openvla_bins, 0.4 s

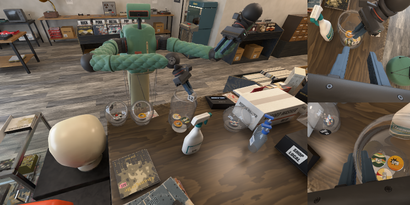R 213 -60 810, 54 81 20, -60 55 -58, 10. L 341 -271 728, -62 75 25, -37 -55 75, 34. Camera 717, 1 -77 -63

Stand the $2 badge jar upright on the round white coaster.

128 145 140 128 127 129 0 128 128 128 128 128 128 78
